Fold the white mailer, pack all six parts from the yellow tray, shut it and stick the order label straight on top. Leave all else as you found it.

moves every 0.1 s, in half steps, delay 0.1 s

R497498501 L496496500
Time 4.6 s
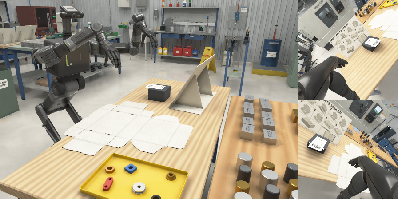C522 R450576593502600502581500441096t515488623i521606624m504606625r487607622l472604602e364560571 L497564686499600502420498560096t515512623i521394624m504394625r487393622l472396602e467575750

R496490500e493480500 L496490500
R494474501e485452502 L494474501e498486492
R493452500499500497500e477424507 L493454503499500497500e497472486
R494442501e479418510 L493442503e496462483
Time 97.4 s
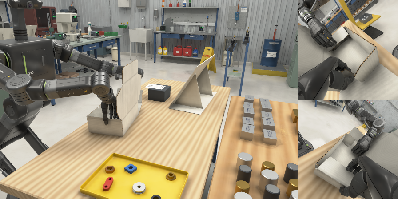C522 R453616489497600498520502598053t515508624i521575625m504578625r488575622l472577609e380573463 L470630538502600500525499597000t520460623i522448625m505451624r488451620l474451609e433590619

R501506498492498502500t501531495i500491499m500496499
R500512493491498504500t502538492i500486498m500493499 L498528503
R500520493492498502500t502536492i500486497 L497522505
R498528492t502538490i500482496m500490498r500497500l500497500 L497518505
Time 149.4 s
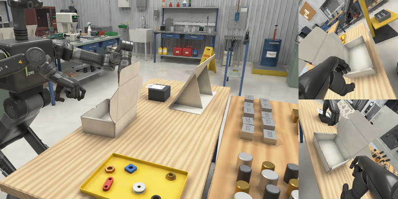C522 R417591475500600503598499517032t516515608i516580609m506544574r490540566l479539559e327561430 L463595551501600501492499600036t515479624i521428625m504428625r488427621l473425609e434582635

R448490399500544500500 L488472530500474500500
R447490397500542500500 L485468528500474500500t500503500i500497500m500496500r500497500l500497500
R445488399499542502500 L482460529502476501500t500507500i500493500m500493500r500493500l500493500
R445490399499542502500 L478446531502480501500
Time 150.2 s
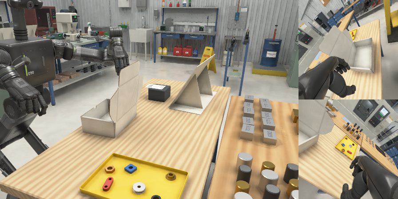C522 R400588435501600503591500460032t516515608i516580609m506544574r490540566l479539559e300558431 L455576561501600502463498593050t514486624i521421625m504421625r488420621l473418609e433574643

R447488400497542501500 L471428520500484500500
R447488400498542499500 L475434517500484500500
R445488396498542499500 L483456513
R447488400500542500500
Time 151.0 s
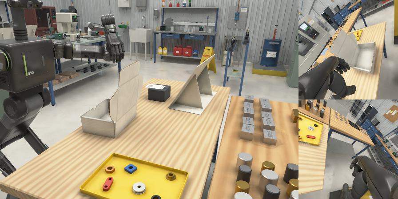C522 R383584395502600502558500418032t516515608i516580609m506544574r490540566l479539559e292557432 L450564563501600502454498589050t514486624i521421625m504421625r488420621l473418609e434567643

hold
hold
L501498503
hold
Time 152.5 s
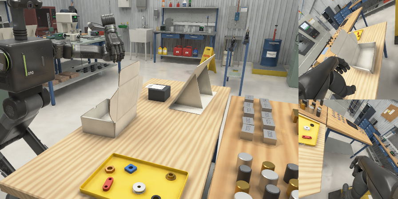C522 R386584395502600501559499419032t516515608i516580609m506544574r490540566l479539559e295557430 L450564565501600502452499588050t514486624i521421625m504421625r488420621l473418609e432567643

L497498493 B502462555
B502456563
B503451570
B504447575
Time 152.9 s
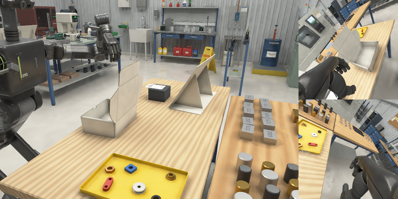C522 R410584390502600501572499431032t516515608i516580609m506544574r490540566l479539559e317557406 L443563569500600502438499578050t514486624i521421625m504421625r488420621l473418609e408567643

B505445579
B504445581
B504445581
B504447576
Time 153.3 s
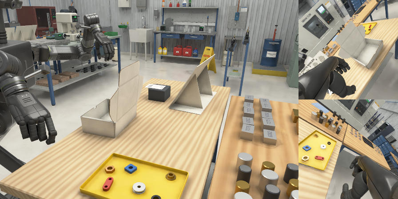C522 R442584390502600502586500449032t516515608i516580609m506544574r490540566l479539559e348557385 L433563572500600502421499562050t514486624i521421625m504421625r488420621l473418609e382567636

B504451570
B503455565
B502462555
B501469545
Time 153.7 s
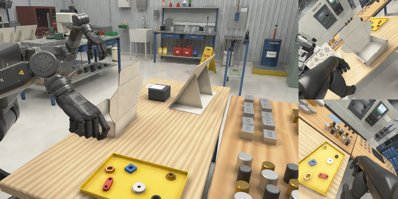C522 R468584396501600502594500467032t516515608i516580609m506544574r490540566l479539559e376557373 L424563572499600502411498545050t514486624i521421625m504421625r488420621l473418609e362567627

B501477533
R498496503500500500500 B500486520
hold
hold
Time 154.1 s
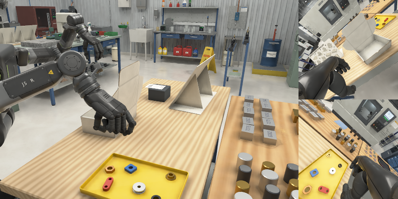C522 R480584401501600503597500475032t516515608i516580609m506544574r490540566l479539559e387557370 L421563572499600502407498537050t514486624i521421625m504421625r488420621l473418609e355567622

hold
hold
hold
hold
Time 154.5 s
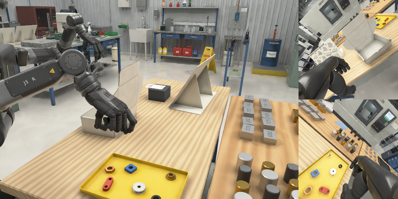C522 R479584401501600502597500475032t516515608i516580609m506544574r490540566l479539559e386557370 L420564573499600502407499537050t514486624i521421625m504421625r488420621l473418609e356567622

hold
hold
R504500505t500501499i500499499
R535520515500496500500t500502500i500498500
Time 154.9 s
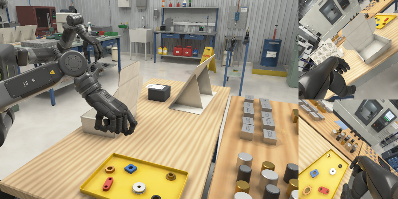C522 R479584401501600503597500475032t516515608i516580609m506544574r490540566l479539559e386557370 L420563573499600502407498537050t514486624i521421625m504421625r488420621l473418609e356567622

R573546527500492500500t500505499i500495499m500500498r500501498l500501499
R597562538500490500500t500501500i500499500m500499500r500501500l500501500
R601564538500490500500t500503500i500497499m500500498r500500499l500500499
R600560537498490499500t500498500i500502500m500500501r500500501l501500501
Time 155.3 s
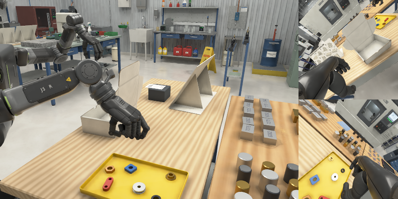C522 R491592405500600503598500479027t516518607i516576608m506544573r490540565l478539559e396560375 L420563573499600502407499537050t514486624i521421625m504421625r488420621l473418609e356567622

R598560536498490499500i500501499r500500501
R595562534499490497500
R588568532499492497500i500501500
R570576528499492497500e554520565
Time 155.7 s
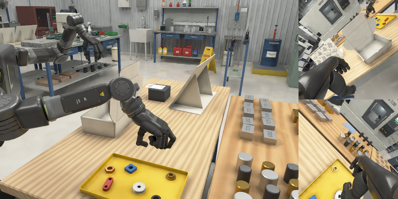C522 R512606412499600503599501487029t516516607i516577607m506544574r490540566l479539559e414567392 L421564573499600502407498537050t514486624i521421625m504421625r488420621l473418609e356567622

R547578520e537520550
R523550508e516516527
hold
hold
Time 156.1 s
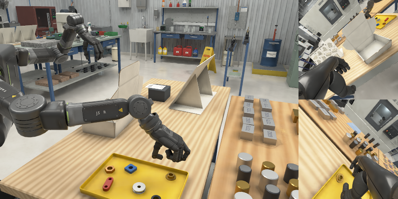C522 R521619416500600503599501489030t516516607i516578608m506544574r490540566l479539560e419570399 L421564573499600502407498537050t514486624i521421625m504421625r488420621l473418609e356567622

hold
hold
hold
R499536502
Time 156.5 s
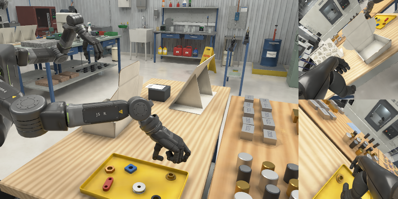C522 R521619416500600503599500489030t516516607i516578608m506544574r490540566l479539560e419570399 L420564573499600502407498537050t514486624i521421625m504421625r488420621l473418609e356567622

R501572503
R499586502
R499562502
R497532501
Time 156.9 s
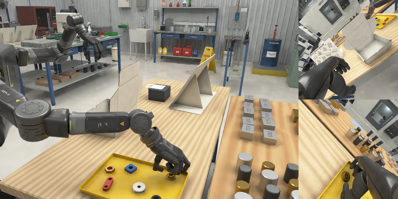C522 R521633416500600503599500489030t516516607i516578608m506544574r490540566l479539560e419576401 L421564573499600502407498537050t514486624i521421625m504421625r488420621l473418609e356567622

R496510500
hold
Rt500501499i500498500
Rt500504499i500496500
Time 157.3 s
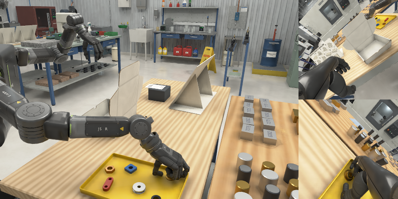C522 R521634416500600503599500489029t516516607i516578608m506544574r490540566l479539560e419576401 L420563573499600502407499537050t514486624i521421625m504421625r488420621l473418609e356567622

Rt501505500i501495500
Rt501505500i501495500
Ri501495500
Ri500495500
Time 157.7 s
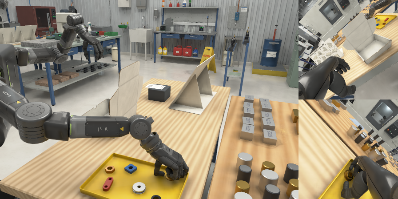C522 R521635416500600503599500489021t517522607i517571608m506544574r490540566l479539560e419576401 L421564573499600502407498537050t514486624i521421625m504421625r488420621l473418609e356567622

Rt500501500i500495500
Rt500501500i501495500
Rt500502500i500499500
Rt500503499i501497499m500500499
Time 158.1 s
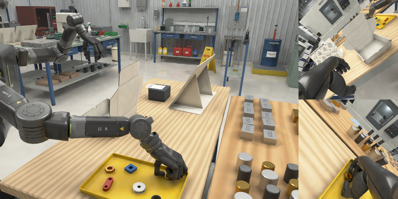C522 R521634416500600503599500489018t517522607i517567608m506544574r490540566l479539560e419576401 L420564573499600502407498537050t514486624i521421625m504421625r488420621l473418609e356567622

Rt500506498i501494497m500500497r500500497l500500497
Rt500508497i501491496
Rm500500497r500500497
Rt500509496i502489495m500500497r500500497l501500498
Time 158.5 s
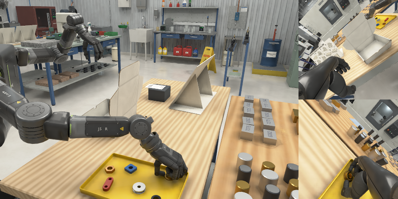C522 R521634416500600503599500489018t517523607i517568608m506544571r490540563l479540557e419576401 L420564573499600502407498537050t514486624i521421625m504421625r488420621l473418609e356567622

Rm500500497l501501498
Rt500509497m500500497r500500497l501501498
Rm500500497r500500497l500500498
hold
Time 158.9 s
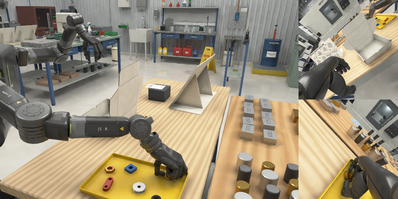C522 R521634416500600503599500489018t518523607i517568608m506544567r490540560l479540554e419576401 L420564573499600502407498537050t514486624i521421625m504421625r488420621l473418609e356567622

R498484503m500500497r500501497l500500498
R498460503
R490430508
R477408514m500501498r499501499l500501499
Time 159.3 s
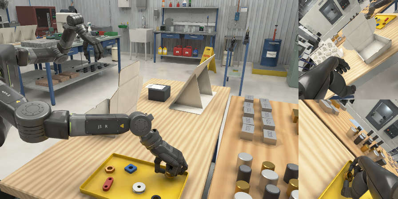C522 R521628416500600503599500489018t518523607i517568608m506544564r490541557l479540552e419574399 L421564573499600502407498537050t514486624i521421625m504421625r488420621l473418609e356567622

R454404528500498500500
R430412539
R411436550500496500500r500502499l500501499e452474441
R400454557502496501500e450478445
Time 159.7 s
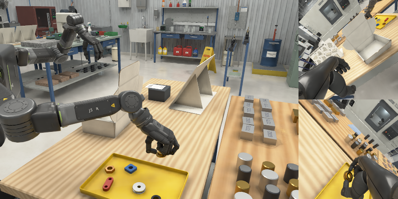C522 R509612423501600502600499491018t518523607i517568608m506545563r490542556l478542551e412569389 L420564573499600502407498537050t514486624i521421625m504421625r488420621l473418609e356567622

R391470564501496503500e454478452
R389476567501496503500e461488464
R391480568e464486468
R392480566502496501500e472490477
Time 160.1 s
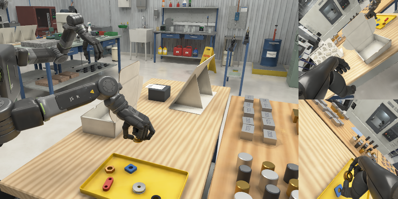C522 R488607435501600502600499493018t518523607i517568608m506545563r490543556l478542551e403565381 L420563573499600502407498537050t514486624i521421625m504421625r488420621l473418609e356567622

R390484565501496503500e475488480
R391484568501496503500e484494488
R392490569501496503500
R393492572
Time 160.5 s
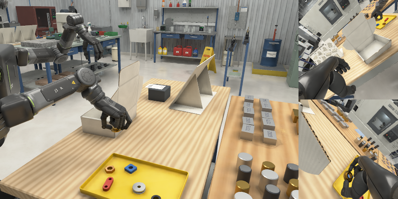C522 R468605448501600503600499495018t518523607i517568608m506545563r490543556l478542551e400564378 L420564573499600502407498537050t514486624i521421625m504421625r488420621l473418609e356567622

R394496577501496503500
R400500583501496503500
R417502594501494503500
R441504607e579524576
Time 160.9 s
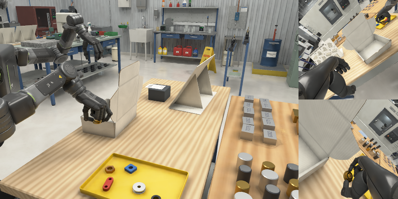C522 R448604463501600503600499498018t518523607i517568608m506545563r490543556l478542551e405566383 L420563573499600502407498537050t514486624i521421625m504421625r488420621l473418609e356567622

R473504618499496502500e593526599
R503506623499496502500e591522614
R527508621500496500500
R540506616500496500500
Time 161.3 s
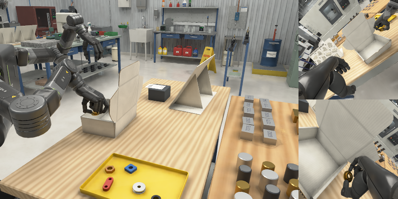C522 R447606486500600503600500500018t518523607i517568608m506545563r490543556l478542551e422571404 L420564573499600502407498537050t514486624i521421625m504421625r488420621l473418609e356567622

R544506613500496500500
R547506613500496500500
R546508614501496498500
R548512615501496498500e524500608
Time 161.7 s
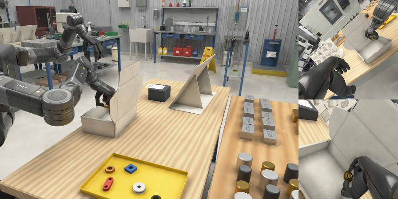C522 R456608509499600502600501503018t518523607i517568608m506545563r490543556l478542551e431573426 L420564573499600502407498537050t514486624i521421625m504421625r488420621l473418609e356567622

R546526607
R543550596501496498500
R532576572
R521594546
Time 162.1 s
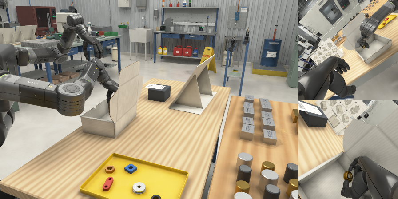C522 R464617528499600502600501505018t518523607i517568608m506545563r490543556l478542551e432576444 L420564573499600502407499537050t514486624i521421625m504421625r488420621l473418609e356567622

R512596522e489544521
R506586506e490538505
R501558498t500505498i501495498e492526497
R498528496t500500499i500499500
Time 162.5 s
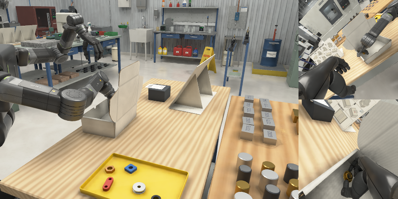C522 R466633532500600502600500505018t518523607i517568608m506545563r490543556l478542551e430583447 L420564573499600502407499537050t514486624i521421625m504421625r488420621l473418609e356567622

Rt500499500i500501500
R499498497t500498500i500502500
Rt500497500i500504499m500500501
Rt499496500i499506500m500499505r500499502l500499501
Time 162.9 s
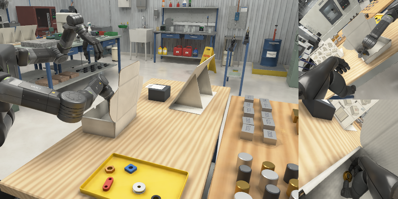C522 R466634532500600502600500505021t518521607i517570608m506545563r490543556l478542551e430584447 L420564573499600502407499537050t514486624i521421625m504421625r488420621l473418609e356567622

Ri499505499m500498507r500498506l501498505
Rm500499507r500498504l500498504
Rt500500499m500500506r500498506l501498505
Rt500501499r500499505l501499504
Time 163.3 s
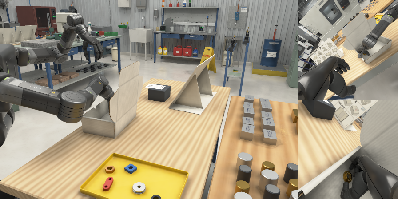C522 R466634532500600502600500505025t517518607i516575607m506543571r490541561l478540555e430584447 L420564573499600502407499537050t514486624i521421625m504421625r488420621l473418609e356567622

R499482497l501500504
R499450497t499500500m500500501r500500502l500500502
R496418491r500500501l500500501
R491398477
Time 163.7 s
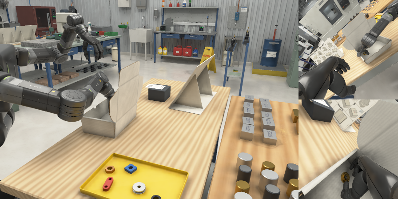C522 R466626531500600503600500505025t516519606i516575607m506543574r490540565l479539559e431580446 L420564573499600502407499537050t514486624i521421625m504421625r488420621l473418609e356567622

R484400454500498500500e511452457
R475412427500492500500
R466440405500488500500
R460464392499488502500
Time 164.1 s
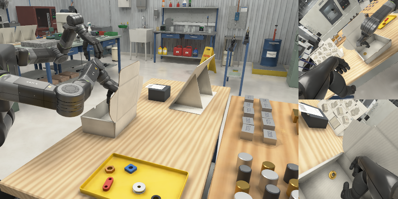C522 R461609519501600503600499510025t516519607i516575607m506543574r490540566l479539559e432573434 L420564573499600502407499537050t514486624i521421625m504421625r488420621l473418609e356567622

R458484386499488502500
R458490383499488502500e462492374
R456492382501488503500e450484369
R457490381499488502500
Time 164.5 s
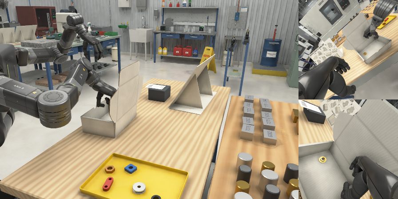C522 R453607497500600503598499517025t516519607i516575607m506543574r490540566l479539559e425571410 L420564573499600502407499537050t514486624i521421625m504421625r488420621l473418609e356567622

R457492381499488502500
R459490382500486500500
R463492379502486501500
R473492381500488500500
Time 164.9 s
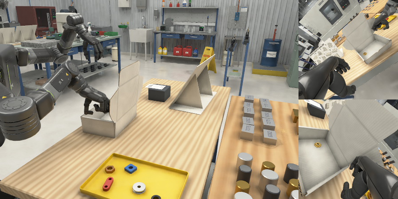C522 R445605474500600503596499526025t516519607i516575607m506543574r490540566l479539559e408567385 L420564573499600502407499537050t514486624i521421625m504421625r488420621l473418609e356567622

R494494383499488502500
R521494388499486502500
R554494399500486500500
R579496413500486500500
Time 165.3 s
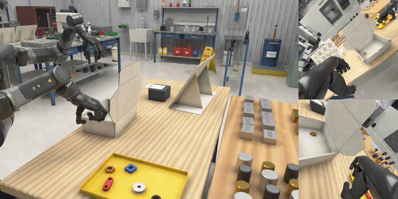C522 R448604451499600503594500535025t516519607i516575607m506543574r490540566l479539559e387560370 L420563573499600502407499537050t514486624i521421625m504421625r488420621l473418609e356567622

R592498421500486500500t499494503i499506503
R596500423500486500500t499494504i499506504
R591502420500488500500
R585502414498488499500
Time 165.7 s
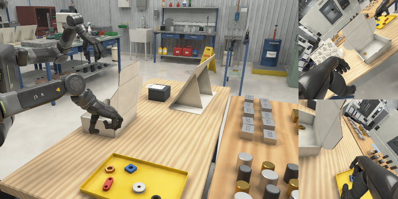C522 R466605436498600503590500543034t515513610i515581611m506543574r490540566l479539559e387560370 L420564573499600502407499537050t514486624i521421625m504421625r488420621l473418609e356567622

R579502408499488497500
R573502404499488497500
R567506402498488499500
R567508402498490499500e531508518
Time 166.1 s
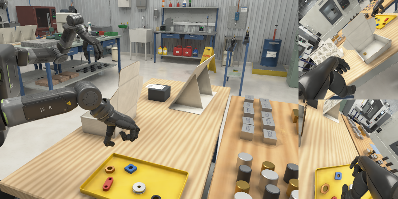C522 R479605419498600503587500549034t515513610i515581611m506543574r490540566l479539559e389561372 L420563573499600502407499537050t514486624i521421625m504421625r488420621l473418609e356567622

R562524406498490499500
R555544417498490499500
R536550440498492499500
R517528470
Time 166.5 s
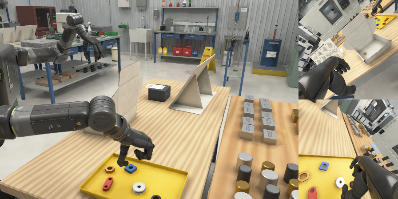C522 R492613401498600503583500556034t515513610i515581611m506543574r490540566l479539559e399565377 L421564573499600502407498537050t514486624i521421625m504421625r488420621l473418609e356567622

hold
hold
R497496501
R499498502500500500500
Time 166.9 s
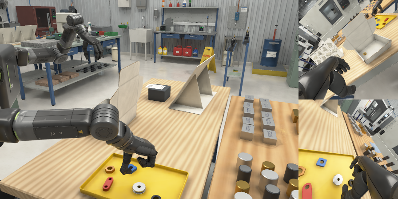C522 R492614399499600502583500556034t515513610i515581611m506543574r490540566l479539559e399565378 L420563573499600502407499537050t514486624i521421625m504421625r488420621l473418609e356567622

hold
hold
Rt501498503i500503505m499500505
Rt501492510i502511511m499502521
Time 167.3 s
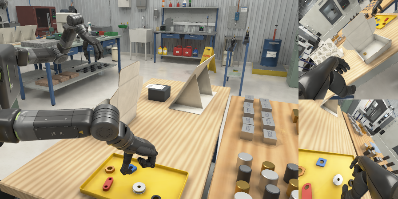C522 R492614399498600502583500556035t515512611i515582613m506543575r490540566l479539559e399565378 L421564573499600502407498537050t514486624i521421625m504421625r488420621l473418609e356567622

R497496501t500484513i503519512m499522542
Rt500480509i505519507m500555544
Rt499484502i506509502m501553527
Rt500493499i505503500m501536508
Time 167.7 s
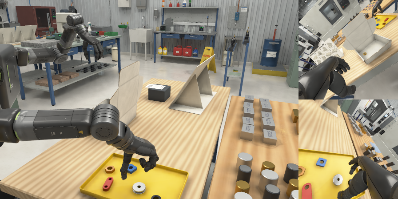C522 R492614399498600502583500556090t516491624i520604625m505589626r490540566l479539559e399565378 L420564573499600502407498537050t514486624i521421625m504421625r488420621l473418609e356567622

Rt499497499i503502500m501517500
Rt500498500
hold
Rt500502501i500499501
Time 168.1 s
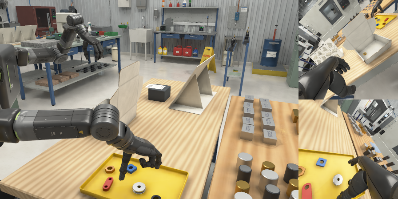C522 R492614399498600502583500556096t515487623i523605625m506606626r490540566l479539559e399565378 L420564573499600502407498537050t514486624i521421625m504421625r488420621l473418609e356567622

R497510501t500512502i500494501m500494500
R496530502t500513502i500489501m500488500
R496546502t500511500i500487500
R499548502t500509500i500490500m500489500
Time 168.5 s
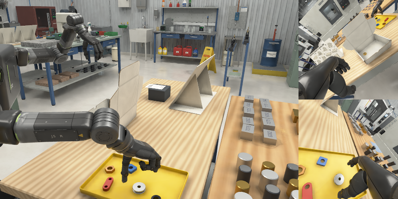C522 R492620399498600503583500556079t515501625i523593626m506596626r490540566l479539559e399566378 L420564573499600502407498537050t514486624i521421625m504421625r488420621l473418609e356567622

R499542502t500509500i501490500m500489500
R498534503t500510500i501496500m500488500
R497528501t500504500i500496500m500495500
R497524501t500502500i500496500m500496500
